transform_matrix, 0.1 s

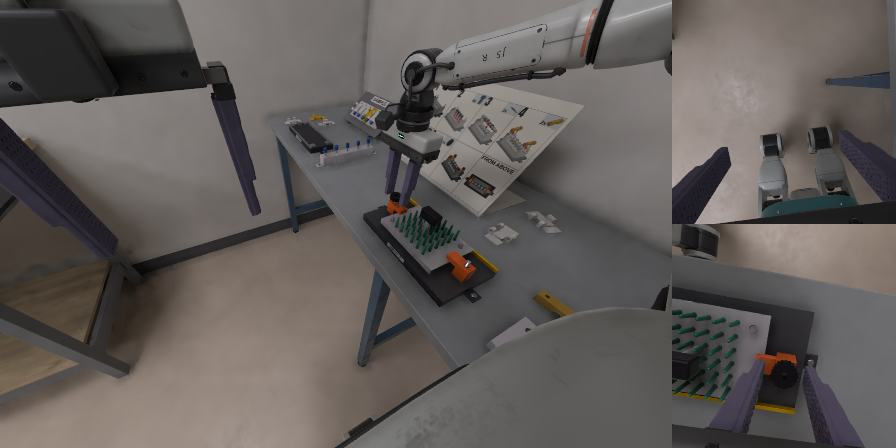R 493 -374 76, 0 0 -100, 100 3 0, 46. L 371 31 249, 0 0 -100, 0 -100 0, 128. Base. Head -26 43. Camera 145 -36 404, 66 -32 -68, -44 -90 0
right matrix: -0.034 0.999 -0.003 0.493 0.999 0.034 -0.001 -0.374 -0.001 -0.003 -1.000 0.076; gripper: 0.046
left matrix: 1.000 0.004 0.000 0.371 0.004 -1.000 -0.003 0.031 0.000 0.003 -1.000 0.249; gripper: 0.128
base: 0.000 0.000 0.000
head: -0.450 0.749

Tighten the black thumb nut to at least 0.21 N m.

right matrix: -0.482 0.876 -0.002 0.494 0.876 0.482 -0.002 -0.374 -0.001 -0.003 -1.000 0.076
head: -0.448 0.749
